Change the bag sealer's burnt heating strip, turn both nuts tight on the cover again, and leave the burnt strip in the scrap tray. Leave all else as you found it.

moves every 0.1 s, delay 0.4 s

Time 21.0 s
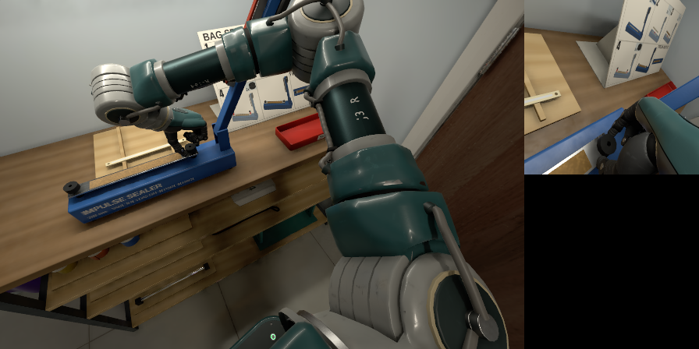C550 R457596351500600500567500574014t515527624i515568626m506543574r490540566l479539560e518526334

R501499499500446500500m500500497r500500497l501500497
R500499499500443500500t500508498i501491498m500500497r500500497
R500499499500443500500t500509498i502490497m500500497r500500497l500500498
R500499499500443500500t500511498i502488497m500500497r500500497l500500498
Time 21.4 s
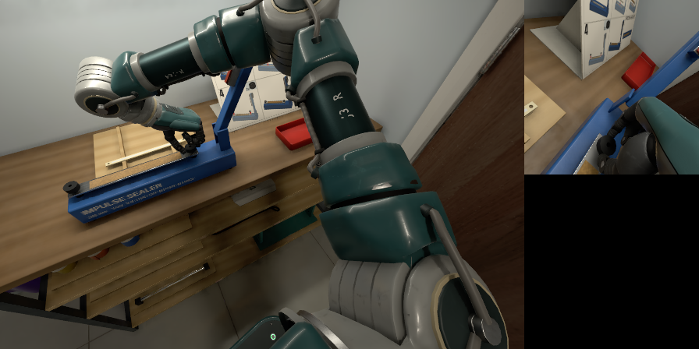C550 R457595351500600500569500573011t515528624i515566625m506543572r490540564l479539558e522524334

R500499498500442501500t500512497i502486496m500500497r500500497l500501498
R500499498500443501500t500513496i502485495m500500497r500501497l500501498e552518497
R499499499500448501500m500500497l500501498
R499499499500454502500l500501498
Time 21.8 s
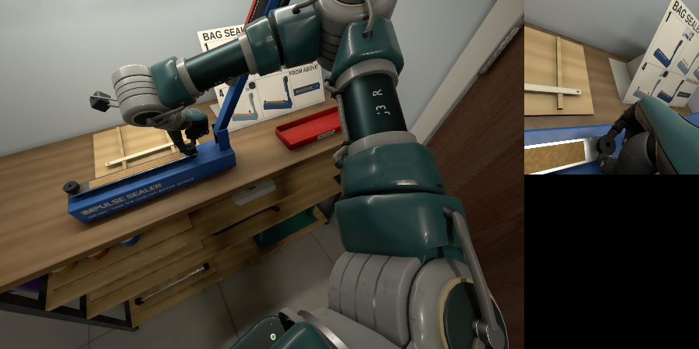C550 R457595352501600500494501600011t516528624i515566625m506543568r491540561l479539555e542527336

R499499499500463502500t500508498i502490498l500500499
Rt501502500i500498500m500500501l500500501
R499499499500502501500t501500500i500501500r500500501
R500499498500523500500t501499500i500502500
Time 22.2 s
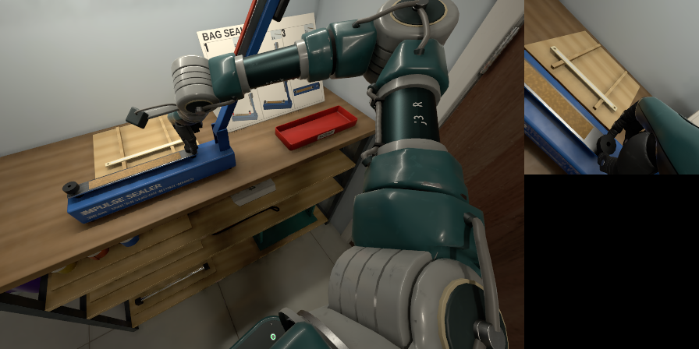C550 R457595352501600500425501566010t515529624i515566625m506544565r491540558l479540552e559534335

R500499498500538499500t501499500i500502500
R500500498500548499500t501498500i500503500
R500500498500553500500t500497500
R500500499500556500500m500500501r500500501l500499501
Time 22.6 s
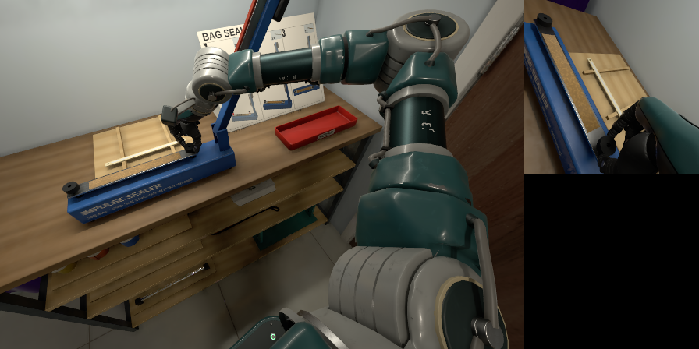C550 R457595352500600500415500552013t515527624i515567625m506543565r491541558l478541553e559535335

R500499499500557499500e446486501
R499499499501557499500t500498500m500500505r500500503l500500502
R499499498501556499500t499499500i500499500m500500508r499500507l501499506
R500500498500556499500e451501496
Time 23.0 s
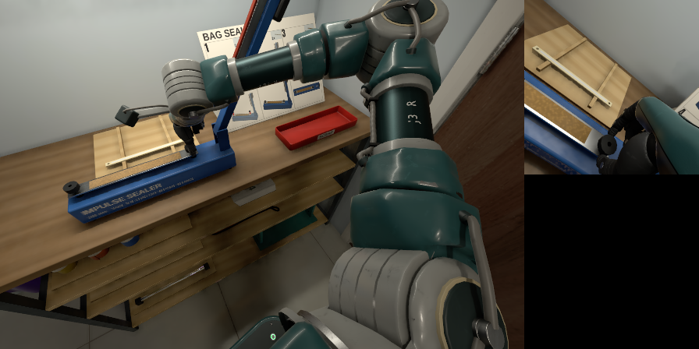C550 R457595352499600499468500595017t516525624i515571625m506544565r491541558l478541553e544529337

R500500498499556499500e454496492
R499499498500540499500t500504500i500495500r500500501
R499498499500517499500
Ri500495500
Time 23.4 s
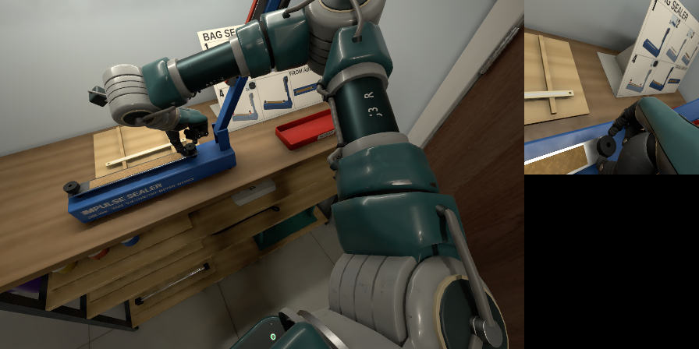C550 R457595351499600500547500588018t515524624i515571625m506543572r490540564l479539558e524527336

Rt500503501i500501500
R500500498t500501500i500496499
Rt501507498i502490497m500500498r500500498l500501498
Rt501513496i502484496m500500497r500500497l501500497
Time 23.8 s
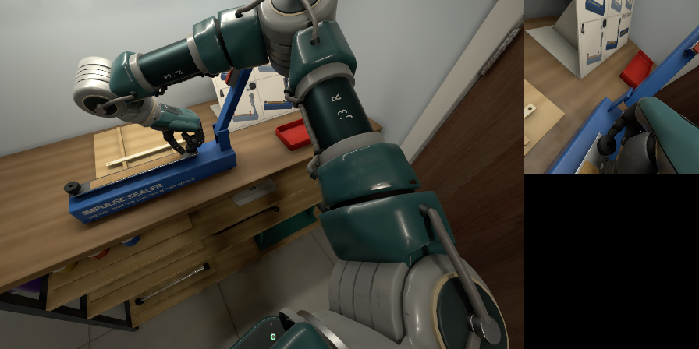C550 R457595351500600500581500558013t515527624i515568626m506543574r490540566l479539560e516526334

Rt501513496i502485496m500500497r500500497l501500497
R499499498500493500500t501514496i502485496m500500497r500500497l501500497
R500499499500473500500m500500497r500500497e516493500
R501499499500455500500m500500497r500500497l500500498
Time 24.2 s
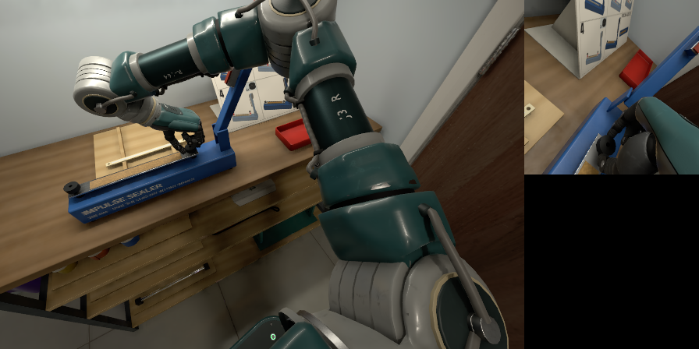C550 R457595351500600500581500558011t515529624i516566625m506544573r490540565l479539559e516526334

R501499499500446500500t501512497m500500497r500500497l500500498
R501499499500443500500i502486496m500500497l500500498
R500499499500442501500t500513496i502485495m500500497r500501497l500501498e555506503
R500499498500443501500m500500497
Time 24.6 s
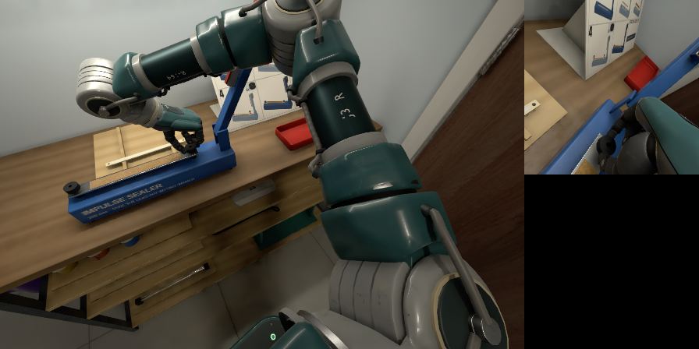C550 R457595351500600500564500577010t515529624i515565625m507544569r490540561l479539555e523524334

R500499498500443501500m500501498l500501499
R499499498500445501500r500501499l500501499
R499499499500450501500e537518497
R499499499500456501500
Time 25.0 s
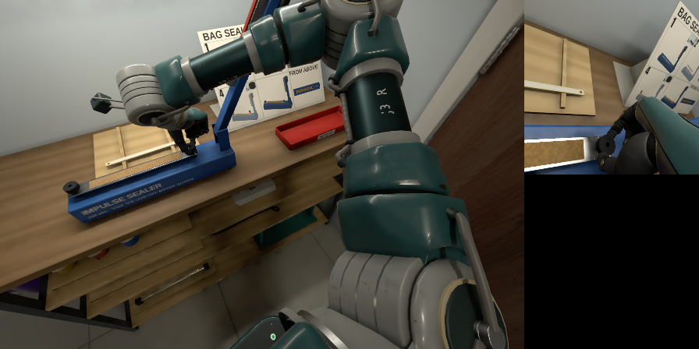C550 R457595352501600500487500599010t516529624i515565625m507544565r490541558l479540552e544526336

R499499499500468502500t500507498i502491498
Rt500501500i500499500
R500499498500506501500t501500500i500501500
R500500497500526499500t501499500i500502500e493506504
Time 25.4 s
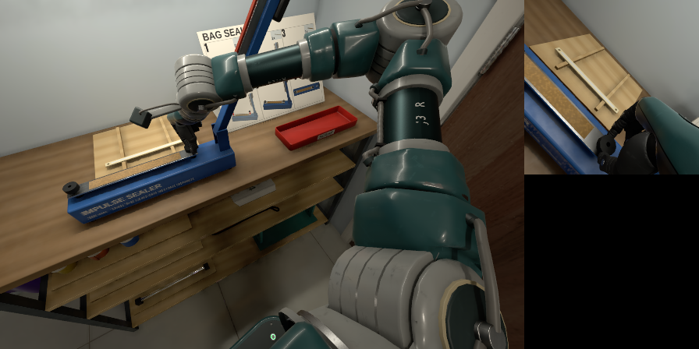C550 R457595352501600500418501557010t516530624i515566625m507545563r490542557l478541551e559533335

R500500498499539499500t501499500i500502500e484511508
R500500499499548500500t500498500i500502500
R500500499500553500500t500497500i500502500
R500500498501556499500i500501500m500499502r500499502l500499502
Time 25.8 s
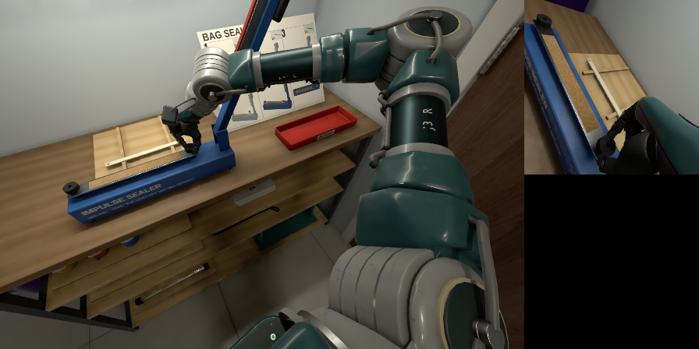C550 R457595352500600500416500554013t516528624i515568625m507545563r490542557l478541551e559535335

R500499499501557499500t499499500i500499500m500499506r500500504l500499504
R499499499501557499500t499499500r500499503l500499503e445491500
R499499499500557499500t499500501i500498500m500500508r500499507l501499506e447490496
R499500498500556498500t499503501i500494500e448479488
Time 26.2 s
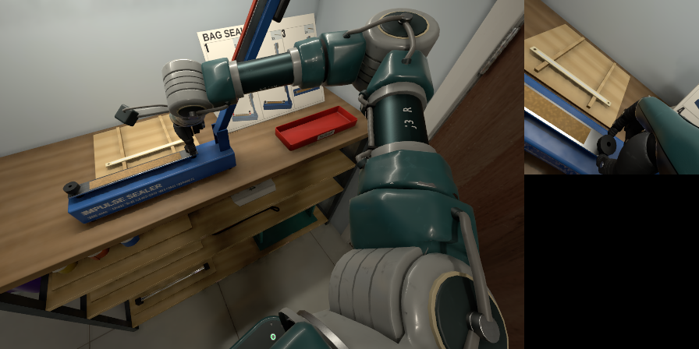C550 R457595352499600499470501595017t516526624i515571625m507545563r490542557l478541551e544534338

R500499498500555499500t500504500e453479485
R500497499501538499500t500502499i500498499
R500498499500514499500t501506498i501494498m500500499r500501499l500500499
R501499499500484500500t501511497i502488496m500500497r500500497l500500497
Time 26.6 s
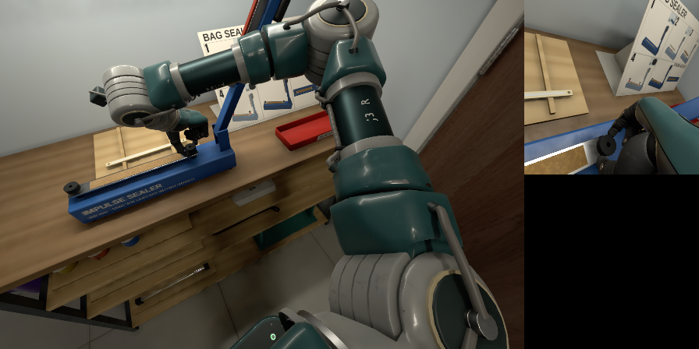C550 R457596351499600499549501587016t515525624i515569626m507543572r491540563l479539557e523528336

R501499499500460500500t501509498i502490498
R501499499500447500500t501509498m500500497r500500497l501500497
R500499499500444500500t500511497i501490497m500500497r500500497
R500499499500443500500t500512497i501488497m500500497l501501498
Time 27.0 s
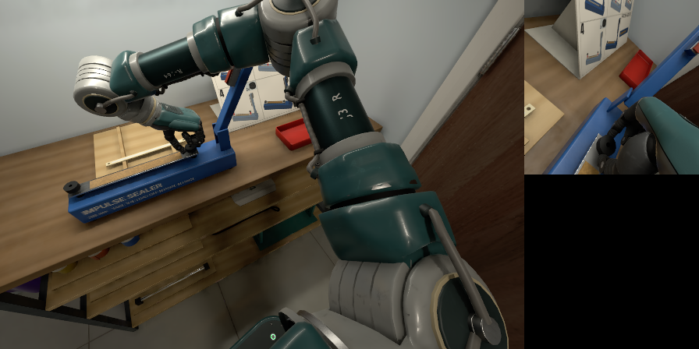C550 R457595351500600500579500561012t515528624i515566625m507544573r490540565l479539559e518525334

R500499499500442500500t500514496i501487496m500500497r499500497l500500498
R500499498500442501500i502486496m500500497l500500498
R500499499500443501500m500500497r500501497l500500498
R499499499501448501500t500512497m500500497l500501498e542517496
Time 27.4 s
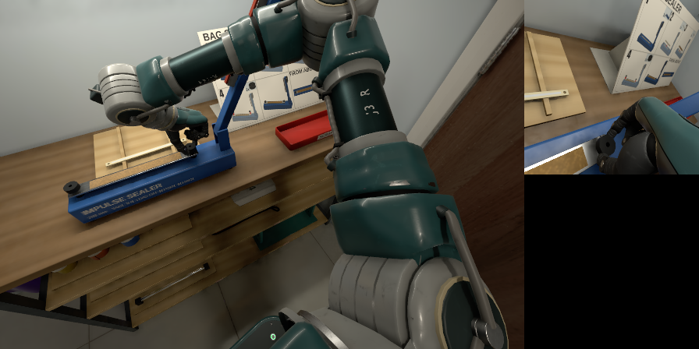C550 R457595352500600500516500599011t516529624i515566625m507544569r491540561l479539555e536525336

R499499499500453502500
R499499499500461502500t500509498i502490497
Rt501503499i501497499m500500501l500500501
R499499499500500500500t501500500i500501500r500500501l500499501
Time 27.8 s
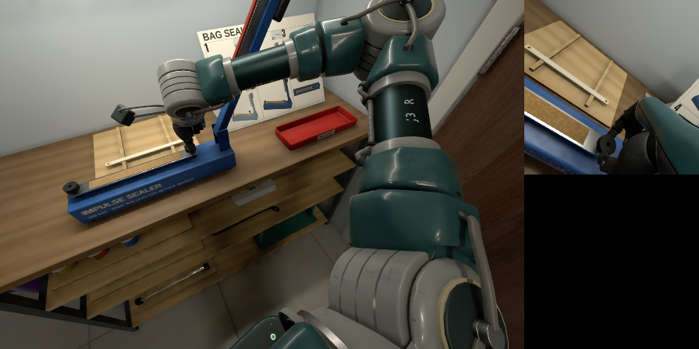C550 R457595352501600500438501579010t516530624i515566625m507544565r490540558l479540552e556532335

R500499498499521500500t501499500i500501500
R500500497499537500500t501498500i500502500
R500500498500547500500i500502500
R500500499500552499500t500497500i500503500
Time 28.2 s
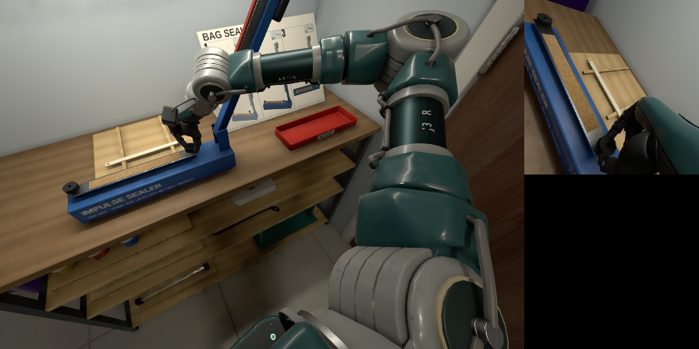C550 R457595352500600500411500546012t515528624i515567625m507544564r491541557l478540552e560535335

R500500499500555499500
R500499499501557499500m500500501e446484501
R500499498501557499500t500498500m500500505r500499504l500500502
R499499498500557499500m499500509l501499505
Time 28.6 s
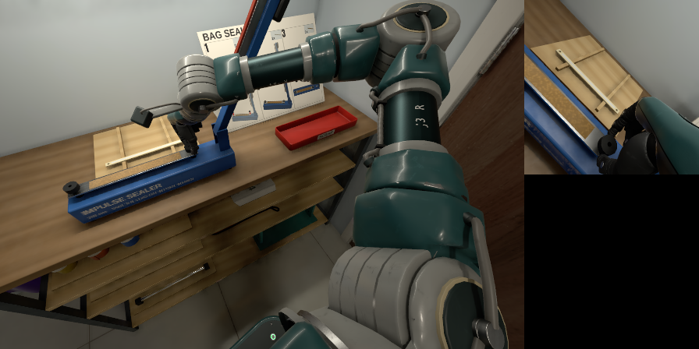C550 R457595352499600499448500586015t516526624i515570625m507544565r491541558l478540553e550531336

R499500498500556499500t500502500i500498500r499500507l501500506e450500496
R499500498500556499500t500507499i501493499m500500503r499501503l500500503e453495491
R500499498500542499500t500504500i500496500m500500502r500500503l500500502
Ri500496500m500500501
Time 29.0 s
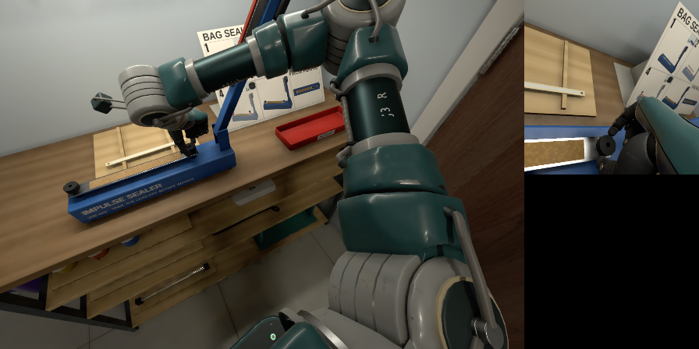C550 R457595352499600500527500596018t515524624i515571625m507543568r491540560l478539554e529527336

Ri500498499r500500501
Rt501506499i501493498m500500498r500501499l500501499
Rt501513497i501488497m500500497r500500497l501500497
Rt501514496i501488497m500500497r500500497l501500497
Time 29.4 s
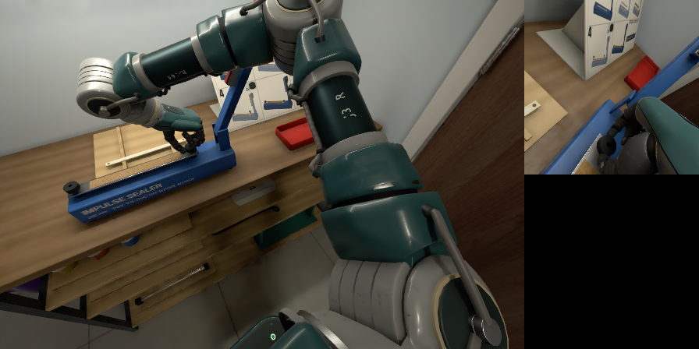C550 R457595351500600501581500559013t515528624i515568625m506543574r490540565l479539559e516525334

Rt501514496i501487497m500500497r500500497l501500497
R500499499500486500500t502514496i502486496m500500497r500500497
R500499499500465500500m500500497r500500497l500500498
R501499499500450500500m500500497r500500497l500500498e536493503
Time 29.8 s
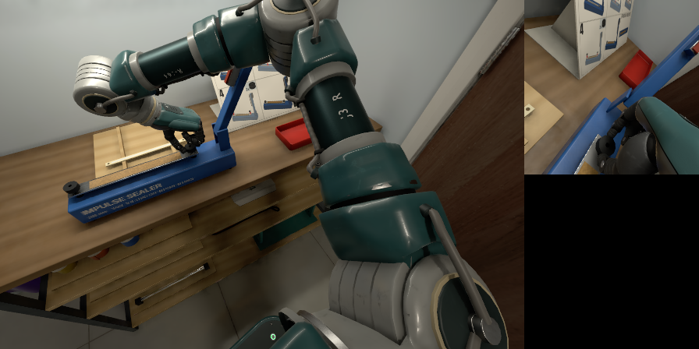C550 R457595351500600500581500559011t515529624i516566625m506543572r490540564l479539557e516525334

R501499499500444500500
R501499499500443500500t499514496m500500497r500501498l500501498
R500499499500443500500e555510503
R500499499500443501500
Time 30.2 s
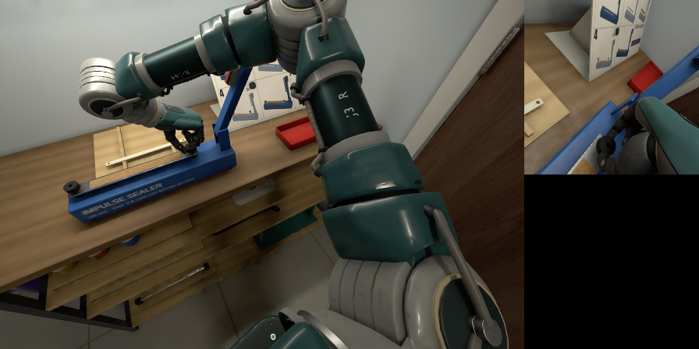C550 R457595352500600500549500587010t517529624i515566625m507544568r490540559l479539554e525524335

R499499499500443501500m500501498r499501499l500501499e553518498
R499499499500447501500
R499499499500453501500
R499499499500459501500t499511497i502488497r500501499l500501499
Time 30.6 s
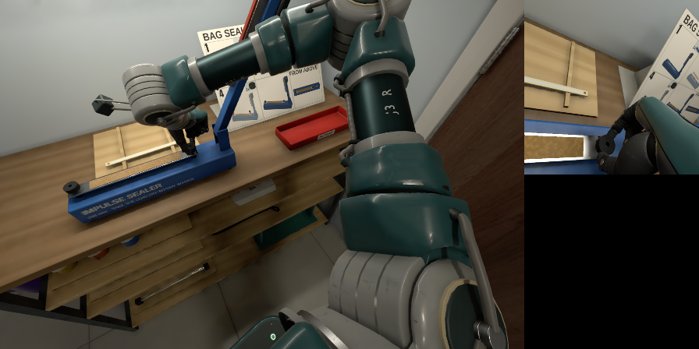C550 R457595352501600500479500598010t517530624i515566625m507544565r491541558l479540552e546527336

R499499499500475501500t500505499i501495499l500501500e512508499
R499499499500494501500t501500500i500501500r500500501l500499500
R500500498499515500500t501499500r500499501l500499501e498504502
R500500497499532500500t500499500i500502500e491512506
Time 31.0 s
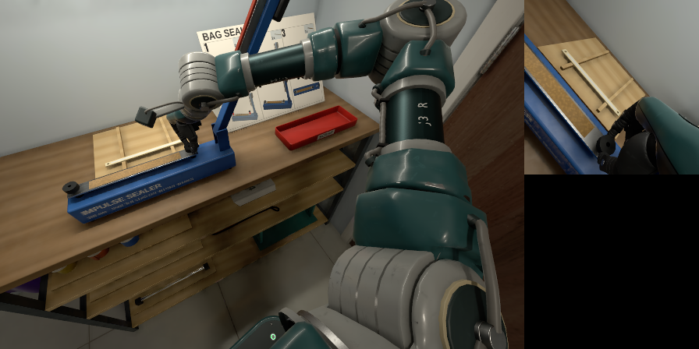C550 R457595352501600500419500558010t516530624i515566625m507545563r490542557l478541551e560534335

R500500498500542500500t500498500i500502500
R500500498500550500500
R499499498500554499500t500498500i500501500m500500501
R499500498500556499500t500497500m500499505r500499503l501499503
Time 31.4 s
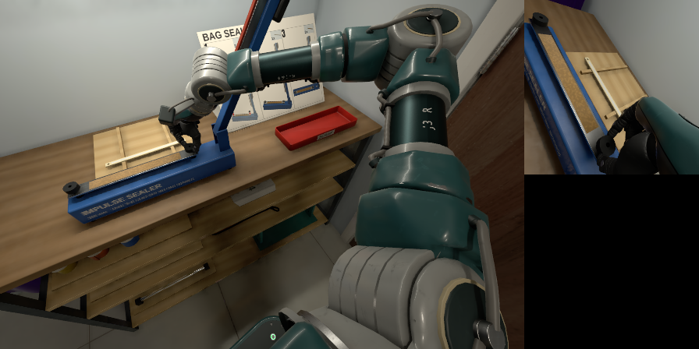C550 R457595352500600500419500558014t516528624i515568625m507545563r490541557l478541552e559536336

R499500499501557499500t500498500i500499500m500499507r500498503l501499504
R500499499501557499500m500500506r500499505l501499503
R500499498500556499500t499503500i500497500m500500507r500500506l501499505e448490494
R500500498500556499500t499504500i500496500e449479487
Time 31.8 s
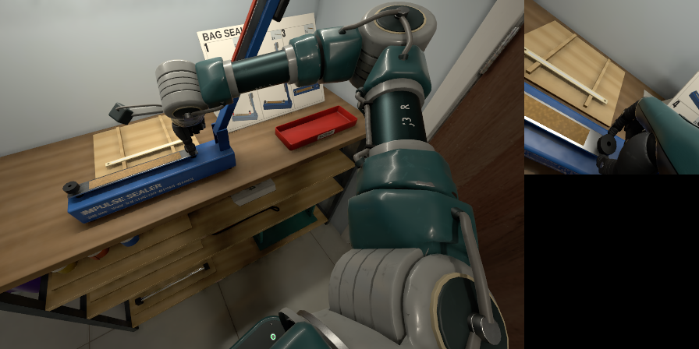C550 R457595352499600499488501599017t516525624i515570625m507544565r490541558l478540553e542532338

R499498499500550499500i500496500l500500503e457483487
R499497499500529499500t500499500i500499500
R501499499500502499500t501505499i501494498m500500499r500500499l500500499
R501500499500474500500t502511497i502488496m500500497r500500497l501500497
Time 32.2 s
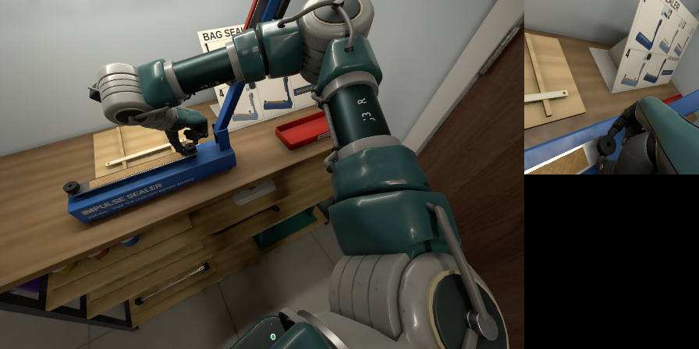C550 R457595351499600500564501577014t515527624i515568625m507543574r490540565l479539559e521527336

R501499499500454500500t501512497
R501499498500445500500i501489497m500500497r500500497l501500497
R500499499500443500500t500512497i501489497m500500497r500500497
R500499499500442500500t500513497i502487497m500500497l500500498
